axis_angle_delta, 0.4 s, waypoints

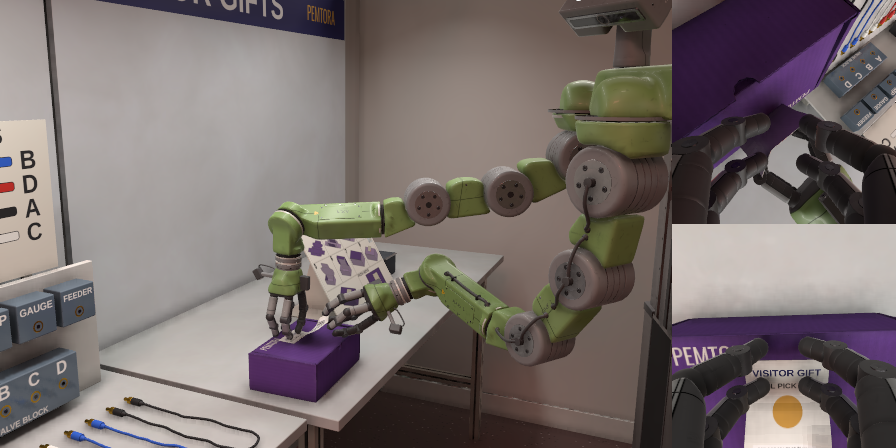R 707 -98 101, 4 -1 -100, -21 -98 0, 23, tips 18 -20 147, 18 20 147, -18 20 147, -18 -20 147. L 594 -79 133, 88 21 -42, 14 74 65, 22, tips 18 19 146, 18 -19 146, -18 -21 147, -18 19 146. Base. Camera 304 1286 635, 20 -96 -20, -98 -20 0

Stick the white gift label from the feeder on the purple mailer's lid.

right position: -0.2 0.0 -1.3; rotation: -0.09 -0.99 0.08 0.2; thumb: 0.0 0.0 0.0; index: 0.0 0.0 0.0; middle: 0.0 0.0 0.1; ring: 0.0 -0.1 0.1
left position: -0.8 0.0 0.2; rotation: -0.46 -0.44 -0.77 0.4; gripper: 2.2; thumb: 0.0 -0.1 0.0; index: 0.0 0.0 0.0; middle: 0.0 0.3 -0.1; ring: 0.0 0.0 0.0
base: 0.0 0.1 0.1
